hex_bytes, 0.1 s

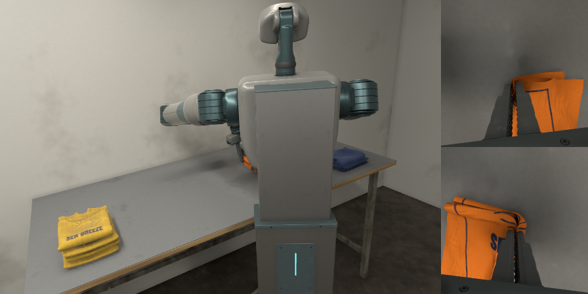R 132 635 1410, 10 98 16, -83 17 -54, 3. L 74 650 1557, 13 99 8, 83 -16 54, 7. Base. Camera 665, -3 34 94, 100 8 0

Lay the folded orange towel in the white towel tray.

7FF7FC7F4800800800FD88018077E57F87F37FEF0A800800800
